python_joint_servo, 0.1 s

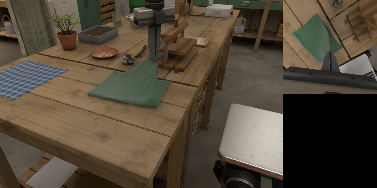R joints -17 40 -11 92 10 49 43, 555 90 984, 0 0 -100, -64 -77 0, 4. Torso joints 274. Camera 265 761 1280, 39 -76 -53, -90 -44 -2
arm.servo_j([-0.304, 0.695, -0.195, 1.604, 0.167, 0.861, 0.743])
arm.gripper.move(0.004)
torso.move(0.274)

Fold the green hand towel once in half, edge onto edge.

arm.servo_j([-0.302, 0.693, -0.196, 1.603, 0.166, 0.864, 0.741])
